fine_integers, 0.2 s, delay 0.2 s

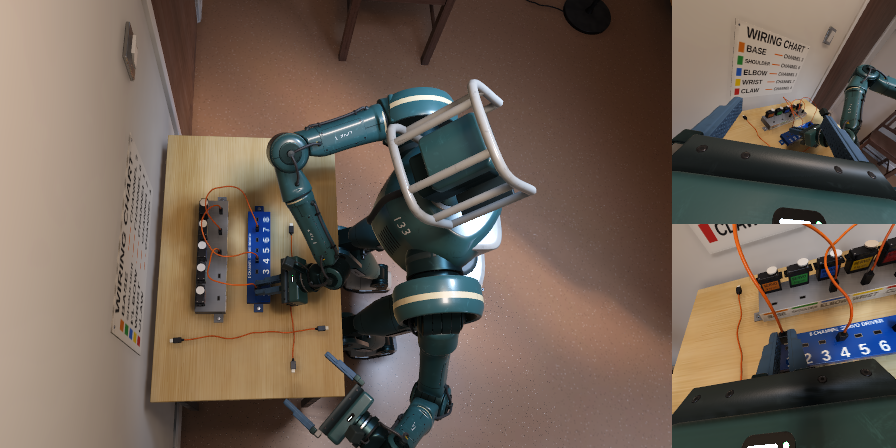R 401 98 73, 81 0 -58, 0 -100 0, 12. L 309 349 305, 71 -70 -12, -69 -72 10, 110. Base. Camera 423 465 1505, -14 -35 -93, -99 5 13
40129,9806,7344,-27925,-45,-14348,1168,30889,34907,30516,18909,-6627,16053,11000,0,0,0

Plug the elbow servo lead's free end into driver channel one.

40043,9722,6114,-27855,-21,-14472,0,30868,34891,30534,18898,-6626,16055,11000,-10,-7,0
